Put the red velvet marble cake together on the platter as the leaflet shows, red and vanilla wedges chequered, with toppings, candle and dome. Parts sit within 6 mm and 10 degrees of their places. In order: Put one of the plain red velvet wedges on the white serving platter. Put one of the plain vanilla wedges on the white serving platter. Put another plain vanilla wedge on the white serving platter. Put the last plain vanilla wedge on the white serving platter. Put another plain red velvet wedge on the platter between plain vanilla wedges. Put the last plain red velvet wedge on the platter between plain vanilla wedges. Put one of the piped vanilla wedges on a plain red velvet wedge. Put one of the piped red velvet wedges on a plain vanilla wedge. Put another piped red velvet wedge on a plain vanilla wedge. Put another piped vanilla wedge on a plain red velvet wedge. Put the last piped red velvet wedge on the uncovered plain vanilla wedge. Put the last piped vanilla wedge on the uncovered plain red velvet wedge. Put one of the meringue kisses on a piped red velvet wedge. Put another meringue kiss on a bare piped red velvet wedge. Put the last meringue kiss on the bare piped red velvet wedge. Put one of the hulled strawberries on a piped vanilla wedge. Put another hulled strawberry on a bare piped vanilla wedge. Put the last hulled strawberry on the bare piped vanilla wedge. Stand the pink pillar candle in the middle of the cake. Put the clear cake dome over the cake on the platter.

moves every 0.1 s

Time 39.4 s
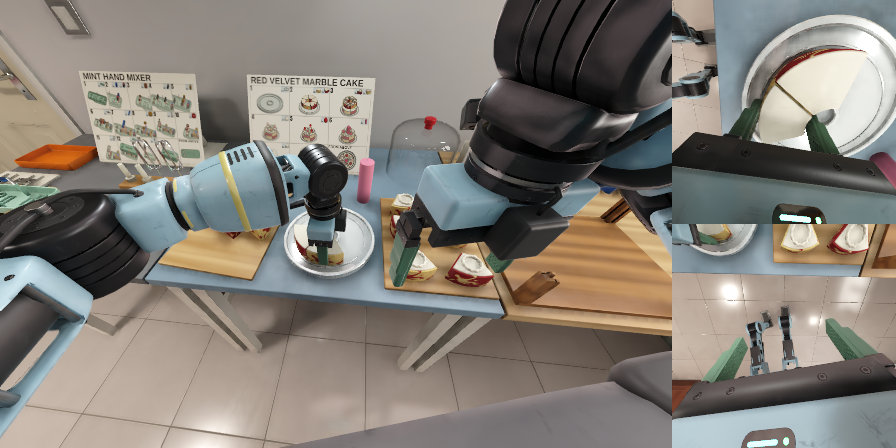C546 R531560284501600501599499514110e597540300 L492611330500600500511500599059e428552288

hold
hold
hold
hold
L500496500
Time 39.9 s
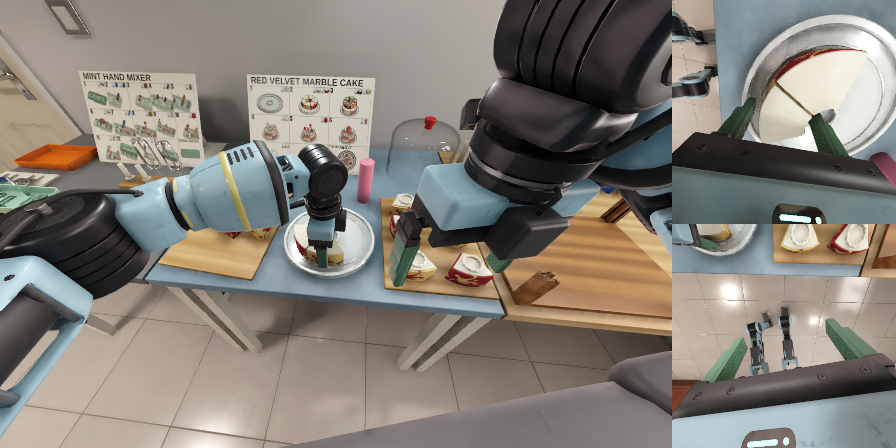C546 R531560284501600501599499514110e597540300 L492610330500600500511500599075e428552288

L500487500
L500478500
L500473500
L500474500499500500500
L500482500
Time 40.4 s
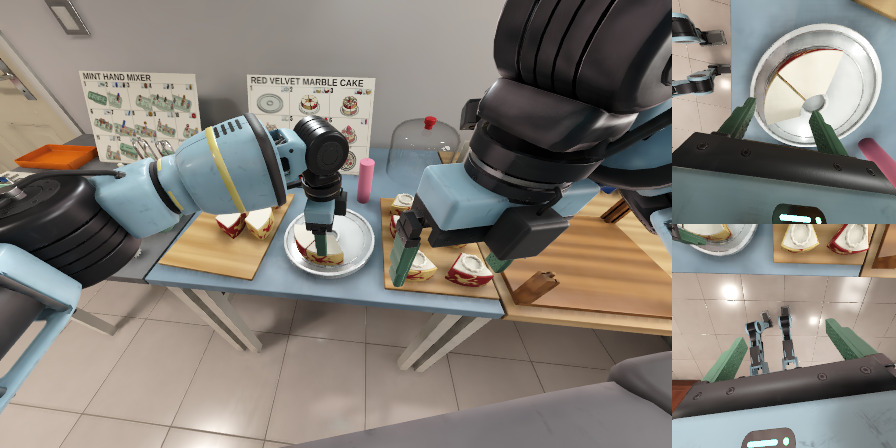C546 R531560284501600501599499514110e597540300 L492598330500600500510500599075e428547288

L501490500
L500496500
hold
hold
B501501498
B506503489
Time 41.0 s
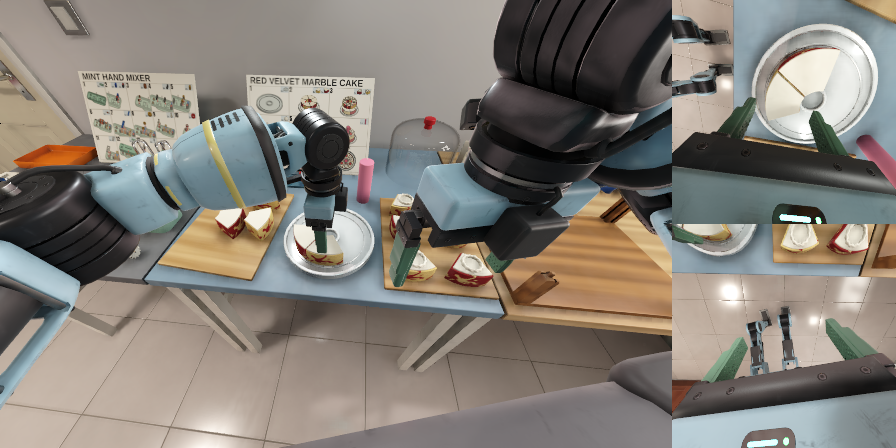C546 R531560284501600501599499514110e597540300 L492597330500600500510500599075e428546288

B513506475
B521510460
B528513448
B533516439
B537517432
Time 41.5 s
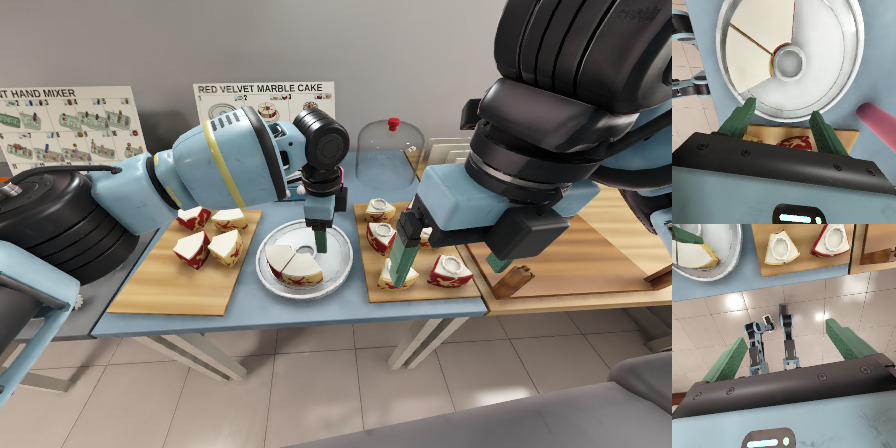C546 R531559284501600501599499514110e597540300 L492597330500600500510500599075e428546288

B539517428
B539517427
B537516430
B533515438
B528513447
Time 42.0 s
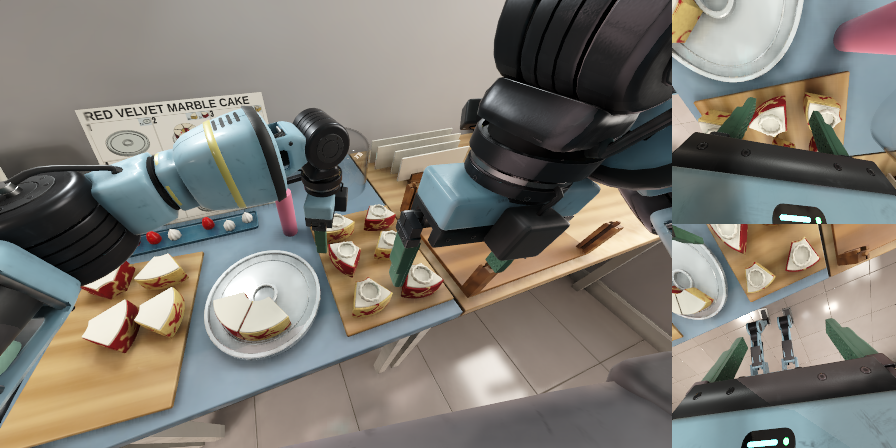C546 R531560284501600501599499514110e596540300 L492597330500600499510501599075e428545285

B522511458
B515507471
B507503486
hold
hold
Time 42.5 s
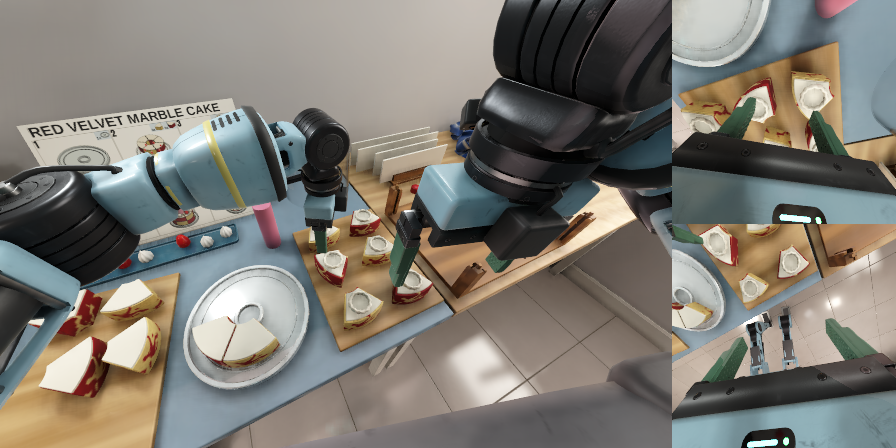C546 R531560284501600501599499514110e597540300 L492597330500600500511500599075e428546288

hold
hold
hold
hold
L488495496500498500500
